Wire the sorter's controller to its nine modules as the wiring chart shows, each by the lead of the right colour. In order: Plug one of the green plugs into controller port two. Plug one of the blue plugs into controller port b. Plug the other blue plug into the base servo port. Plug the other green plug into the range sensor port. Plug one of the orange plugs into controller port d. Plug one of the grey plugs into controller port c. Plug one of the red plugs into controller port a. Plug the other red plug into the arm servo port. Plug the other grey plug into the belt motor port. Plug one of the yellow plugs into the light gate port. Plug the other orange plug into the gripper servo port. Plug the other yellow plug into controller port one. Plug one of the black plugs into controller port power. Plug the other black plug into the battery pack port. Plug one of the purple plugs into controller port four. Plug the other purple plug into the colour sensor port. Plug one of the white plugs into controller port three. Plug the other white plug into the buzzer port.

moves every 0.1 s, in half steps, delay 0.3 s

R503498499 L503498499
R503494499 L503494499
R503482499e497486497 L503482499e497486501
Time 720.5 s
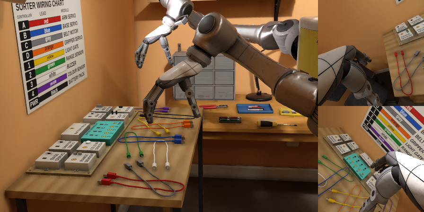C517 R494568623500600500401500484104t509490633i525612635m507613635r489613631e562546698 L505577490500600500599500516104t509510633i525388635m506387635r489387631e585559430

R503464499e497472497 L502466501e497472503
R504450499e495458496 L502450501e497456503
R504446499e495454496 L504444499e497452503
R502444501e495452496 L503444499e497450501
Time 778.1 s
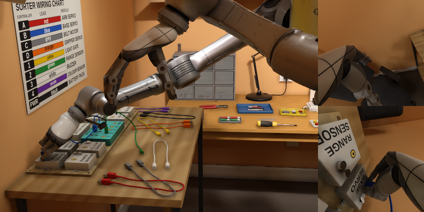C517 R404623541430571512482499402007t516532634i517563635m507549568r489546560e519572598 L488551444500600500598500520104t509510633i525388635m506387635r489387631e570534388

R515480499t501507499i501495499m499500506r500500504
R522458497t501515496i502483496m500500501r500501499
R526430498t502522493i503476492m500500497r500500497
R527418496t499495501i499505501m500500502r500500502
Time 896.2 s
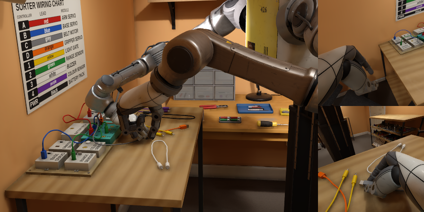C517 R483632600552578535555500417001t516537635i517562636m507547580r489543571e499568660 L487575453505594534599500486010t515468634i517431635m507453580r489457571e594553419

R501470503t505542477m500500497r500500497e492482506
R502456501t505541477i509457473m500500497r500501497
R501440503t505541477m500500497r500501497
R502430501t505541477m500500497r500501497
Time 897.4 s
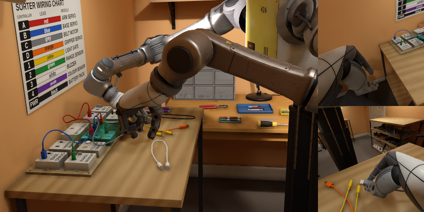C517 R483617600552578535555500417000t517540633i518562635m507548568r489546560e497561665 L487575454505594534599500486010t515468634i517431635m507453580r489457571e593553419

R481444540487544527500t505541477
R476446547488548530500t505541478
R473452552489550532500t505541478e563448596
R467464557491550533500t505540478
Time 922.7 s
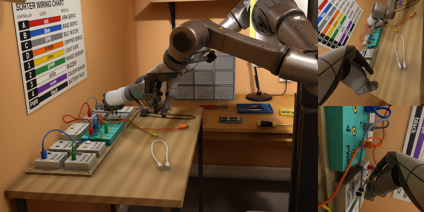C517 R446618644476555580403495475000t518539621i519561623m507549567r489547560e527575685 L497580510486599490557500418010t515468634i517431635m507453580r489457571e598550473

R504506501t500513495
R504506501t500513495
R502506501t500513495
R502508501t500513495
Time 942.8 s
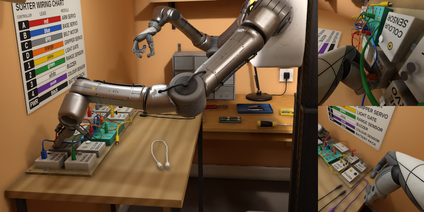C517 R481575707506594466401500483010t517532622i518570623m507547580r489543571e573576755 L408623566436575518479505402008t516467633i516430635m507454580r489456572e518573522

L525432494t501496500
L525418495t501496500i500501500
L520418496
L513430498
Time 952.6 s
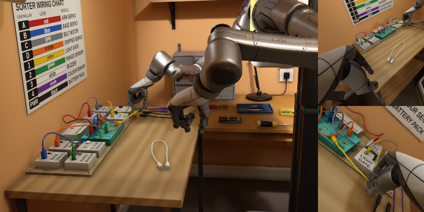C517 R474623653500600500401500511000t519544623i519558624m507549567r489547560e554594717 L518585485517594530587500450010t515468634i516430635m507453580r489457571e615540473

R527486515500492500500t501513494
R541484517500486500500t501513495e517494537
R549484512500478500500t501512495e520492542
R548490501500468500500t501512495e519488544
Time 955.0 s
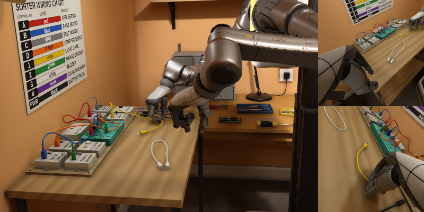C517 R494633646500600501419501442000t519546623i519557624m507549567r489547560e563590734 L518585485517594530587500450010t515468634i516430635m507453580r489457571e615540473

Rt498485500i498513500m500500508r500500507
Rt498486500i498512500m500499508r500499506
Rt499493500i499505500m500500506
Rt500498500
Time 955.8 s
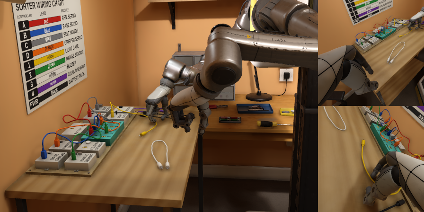C517 R494633646500600501419501442014t516529622i518572623m507547580r489543571e563590734 L518585485517594530587500450010t515468634i516430635m507453580r489457571e615540473

R498436508491528495500e490494499
R497438510485544493500e502510488
R499444510482552492500
R499446510481554494500
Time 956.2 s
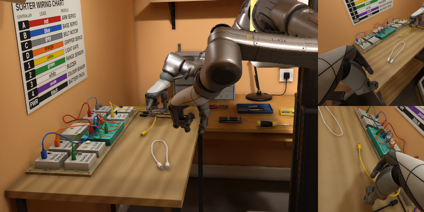C517 R494625646501600499416500446013t516530622i518572623m507547580r489543571e561588735 L518585485517594530587500450010t515468634i516430635m507453580r489457571e615540473

R497446510480556496500
R495446509480556498500
R493450508479556500500
R490450505480556502500
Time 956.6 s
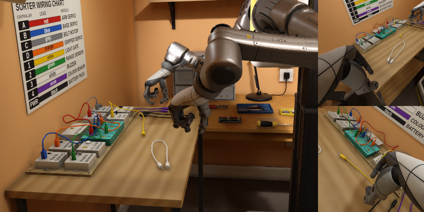C517 R493613648503599484402500479013t516530622i518572623m507547580r489543571e563592732 L518585485517594530587500450010t515468634i516430635m507453580r489457571e615540473

R487452502480556504500e489526442
R484454499482554505500e484522438
R480460496483552507500e483518436
R481468494485546508500
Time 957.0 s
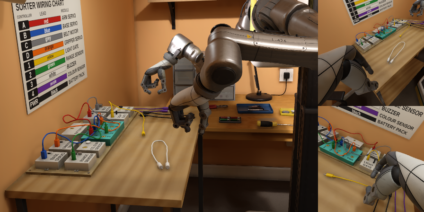C517 R491603648494595470402500519013t516530622i518572623m507547580r489543571e564598723 L518585485517594530587500450010t515468634i516430635m507453580r489457571e615540473

R485476495489536507500
R490484497494524504500
hold
hold
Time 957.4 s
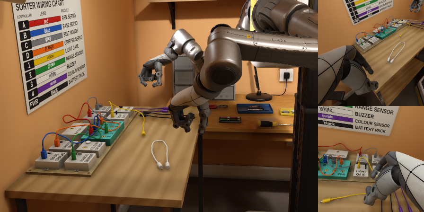C517 R486595647478590463414500551013t516530622i518572623m507547580r489543571e562602711 L518585485517594530587500450010t515468634i516430635m507453580r489457571e615540473

hold
R501498503
B499503498
B498510492
B496520485
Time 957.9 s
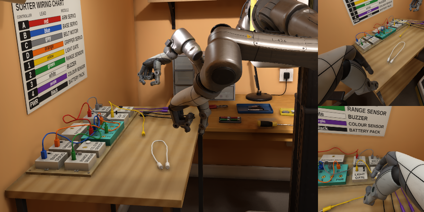C517 R485594647474589463418500557013t516530622i518572623m507547580r489543571e561603707 L518585485517594530587500450010t515468634i516430635m507453580r489457571e615540473

B495530477
B493540471
B492548465
B491554460
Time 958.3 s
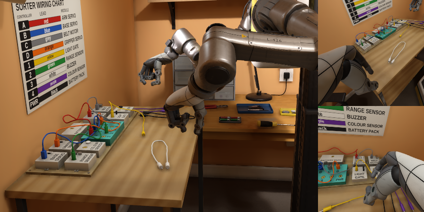C517 R486594646473589464420500559013t516530622i518572623m507547580r489543571e563603704 L514585483518594529585500448010t515468634i516430635m507453580r489457571e612540469

B491559456
B490562454
B490563453
B490562454
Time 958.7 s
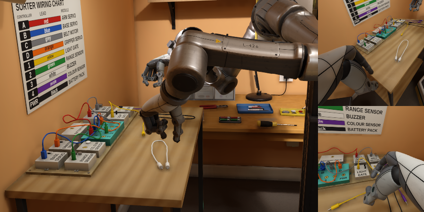C517 R488594638470589467426500567013t516530622i518572623m507547580r489543571e570603690 L500585473521594527579500439010t515468634i516430635m507453580r489457571e597540451

B491560456
B491555459
B492549463
B493542469
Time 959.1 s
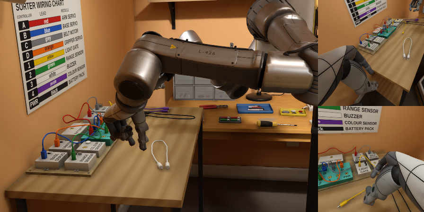C517 R491594629466589471436500577013t516530622i518572623m507547580r489543571e579603670 L480585464524594524570500429010t515468634i516430635m507453580r489457571e574540429

B494533476
B496522483
B498512491
hold
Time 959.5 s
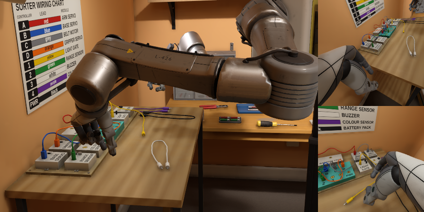C517 R491594622463589475444500583013t516530622i518572623m507547580r489543571e584603653 L465585459526594522563500422010t515468634i516430635m507453580r489457571e553540414

hold
hold
hold
R501502498
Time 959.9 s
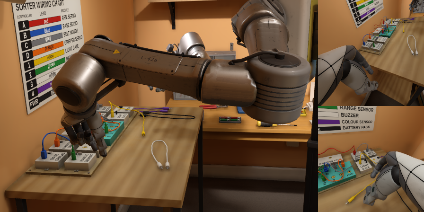C517 R492594621462589476446500584013t516530622i518572623m507547580r489543571e585603648 L461585459527594521561500421010t515468634i516430635m507453580r489457571e546540410

R502528501
R503556503
R505580504e551520498
R506588502e554520496
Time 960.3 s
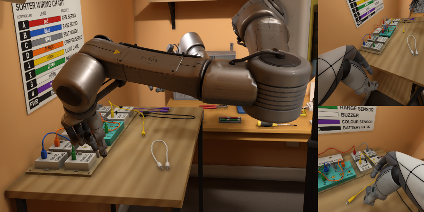C517 R491594621462589476446500584013t516530622i518572623m507547580r489543571e585603648 L461585458527594521561500421010t515468634i516430635m507453580r489457571e546540410

R506582502499500502500e547516497
R506564502e537512497
R504534501
R504512501
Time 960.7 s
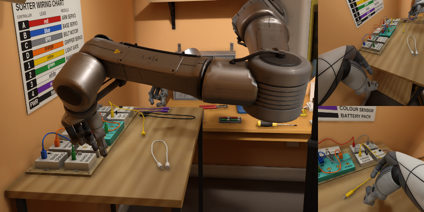C517 R492609621463590476446500584013t516530622i518572623m507547580r489543571e594607647 L461585459527594521561500421010t515468634i516430635m507453580r489457571e546540410

hold
hold
R501484503500486500500
R499470504500470500500
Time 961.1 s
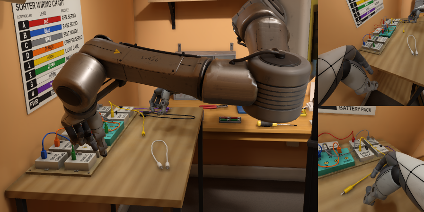C517 R492618621462589476446500584013t516530622i518572623m507547580r489543571e599608647 L461585458527594521561500421010t515468634i516430635m507453580r489457571e546540410

R498458506499454502500
R494454506497446501500
R484466510498440499500e490440587
R471486512500438500500e485432585
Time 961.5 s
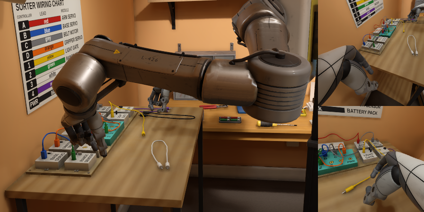C517 R492614621466589471435500576013t516530622i518572623m507547580r489543571e599606650 L461585458527594521561500421010t515468634i516430635m507453580r489457571e546540410

R464510514499438502500
R462526515497438501500
R464530514497442501500
R466526514497450501500
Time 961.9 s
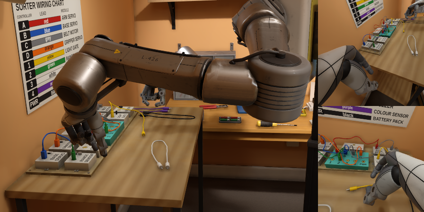C517 R488610622481590460410500543013t516530622i518571623m507547580r489543571e598595667 L461585458527594521561500421010t515468634i516430635m507453580r489457571e546540410

R471520512497458501500
R478514510497468501500
R487506506499482502500
hold
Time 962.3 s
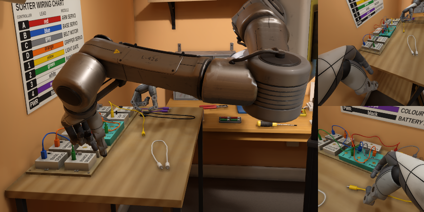C517 R481616625498589455400500505013t516530622i518571623m507547580r489543571e591583677 L461585458527594521561500421010t515468634i516430635m507453580r489457571e546540410

hold
hold
hold
hold
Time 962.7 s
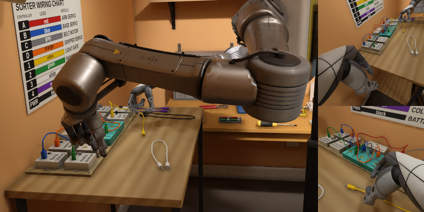C517 R478618626503589454400500494013t516530622i518571623m507547580r489543571e586577680 L461585458527594521561500421010t515468634i516430635m507453580r489457571e547540410

R503498499
R503498499
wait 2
R504500468
R507506435
R507530420
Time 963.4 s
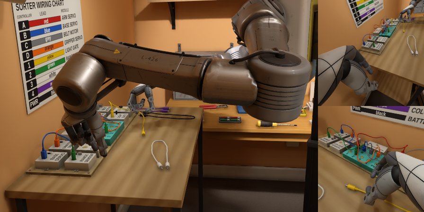C517 R478618625503589454400500494013t516530622i518571623m507547580r489543571e586577679 L461585458527594521561500421010t515468634i516430635m507453580r489457571e547540410

R508552431501498498500
R507564460
R504564489500500500500
R503552503
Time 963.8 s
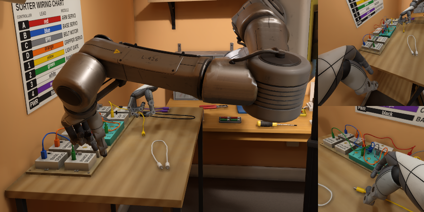C517 R479620615503589454400500494013t516530622i518571623m507547580r489543571e585582675 L461585458527594521561500421010t515468634i516430635m507453580r489457571e546540410

R503534505
R504516501
hold
hold
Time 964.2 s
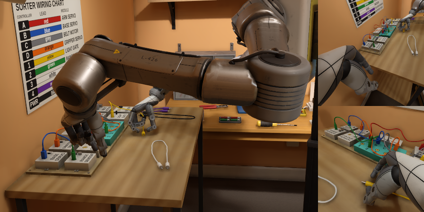C517 R479633610504589455400501493013t516530622i518571623m507547580r489543571e585588669 L461585459527594521561500421010t515468634i516430635m507453580r489457571e546540410

hold
Rt500503500i500497500
Rt501504500i501496500
hold
R502500501t500504501i500496501
